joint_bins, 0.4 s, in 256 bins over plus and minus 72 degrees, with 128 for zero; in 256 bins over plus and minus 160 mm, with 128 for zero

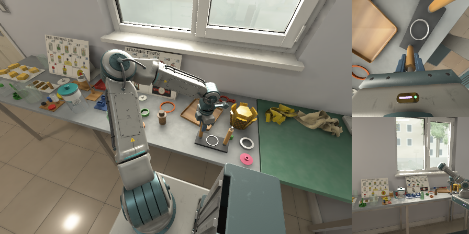R joints 48 56 -77 120 64 64 171, -33 -418 115, 0 0 -100, -54 84 0, 21. Torso joints 500. Base. Head -72 49. Camera -52 76 733, 21 -63 -75, -95 -32 0

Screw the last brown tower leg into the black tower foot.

128 128 128 128 128 128 128 79 128 128 128 128 128 128
